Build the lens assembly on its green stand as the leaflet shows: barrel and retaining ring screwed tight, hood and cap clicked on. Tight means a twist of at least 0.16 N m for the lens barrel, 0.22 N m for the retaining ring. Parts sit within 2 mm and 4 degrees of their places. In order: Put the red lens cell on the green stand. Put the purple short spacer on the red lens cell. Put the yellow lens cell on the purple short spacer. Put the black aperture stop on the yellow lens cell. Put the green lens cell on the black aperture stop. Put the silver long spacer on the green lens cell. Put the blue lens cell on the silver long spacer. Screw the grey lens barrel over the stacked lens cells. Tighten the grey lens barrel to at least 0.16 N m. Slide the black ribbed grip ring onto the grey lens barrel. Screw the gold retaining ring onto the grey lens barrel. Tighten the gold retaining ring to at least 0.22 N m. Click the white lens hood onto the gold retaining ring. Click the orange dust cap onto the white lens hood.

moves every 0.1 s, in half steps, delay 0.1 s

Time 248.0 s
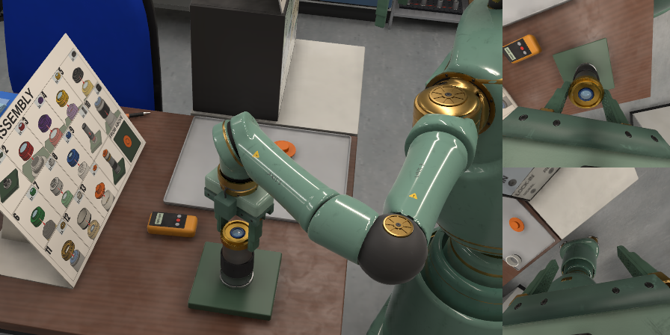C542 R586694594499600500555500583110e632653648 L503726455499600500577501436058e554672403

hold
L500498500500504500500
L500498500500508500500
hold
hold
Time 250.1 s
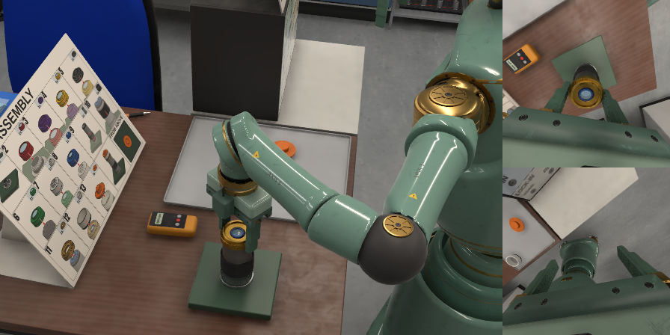C542 R586694594499600500555500583110e632653648 L503726455499600500566501425058e554672403

hold
L500498500500508500500
L500498500500512500500
hold
L500498500500504500500
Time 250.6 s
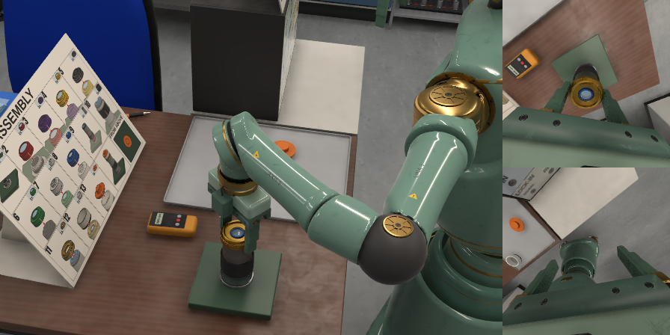C542 R586694594499600500555500583110e632653648 L503726455500600500562501421058e554672403

hold
hold
L500498500500508500500
L500498500500512500500
hold
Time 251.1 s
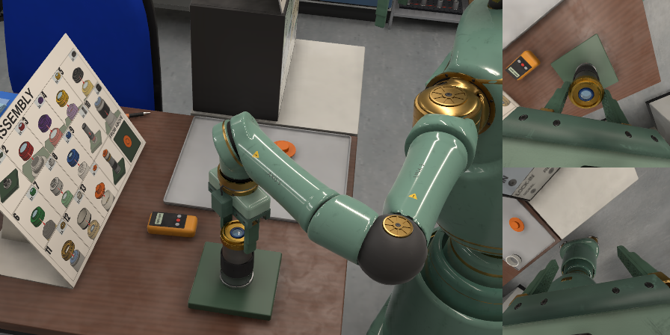C542 R586694594499600500555500583110e632653648 L503726455500600500558501419058e554672403

hold
L500500500500508500500
L500500500500512500500
L500500500500510500500
hold
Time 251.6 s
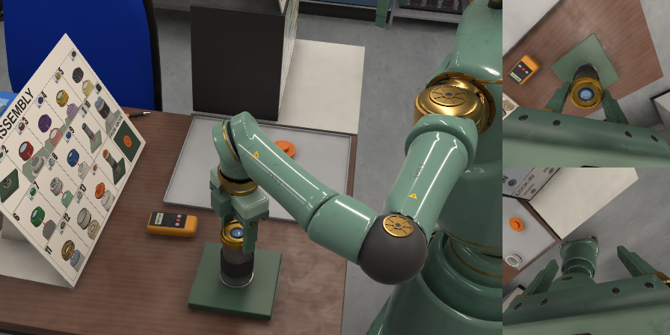C542 R586694594499600500555500583110e632653648 L503726455500600500553501415058e554672403

hold
L500500500500506500500
L500500500500512500500
hold
hold
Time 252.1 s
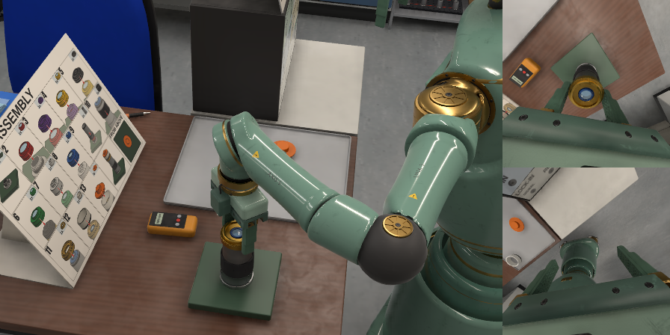C542 R586694594499600500555500583110e632653648 L503726455500600500549501413058e554672403

L500498500502506500500
L500498500502510500500
hold
L500498500500504500500
hold
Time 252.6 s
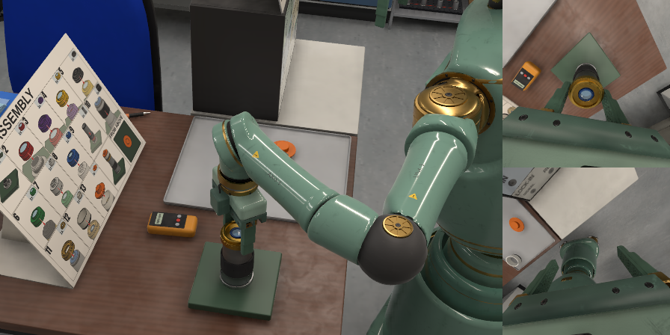C542 R586694594499600500555500583110e632653648 L503726455500600500546501411058e554672403

hold
L500498500500506500500
L500498500502510500500
hold
hold
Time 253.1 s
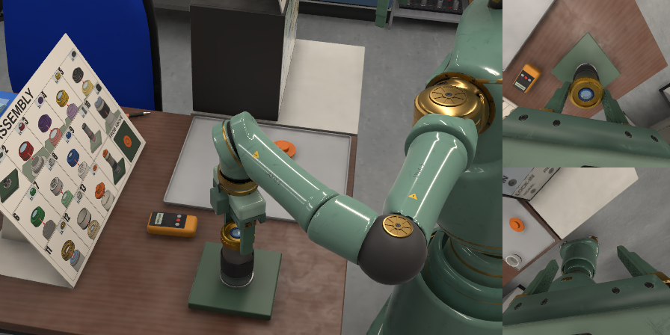C542 R586694594499600500555500583110e632653648 L503726455500600500542501409058e554672403

L500498500500502500516
hold
hold
hold
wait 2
R502494498 L502496498
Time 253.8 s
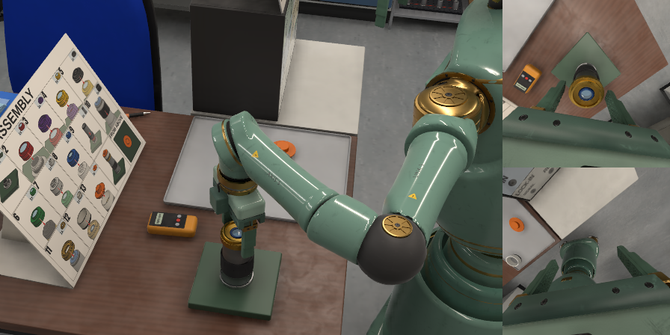C542 R586694594499600500555500583110e632653648 L503726455500600500541500409074e554672403

R502480498e507478495 L502482498502500500500e505468497
R502464498e514456491 L502464498502500502500e505434497
R505452497502500502500e519442488 L502450498e502420498
R504446499e517442487 L502446500e500426500
R500442502e517440487 L500442502e500434500
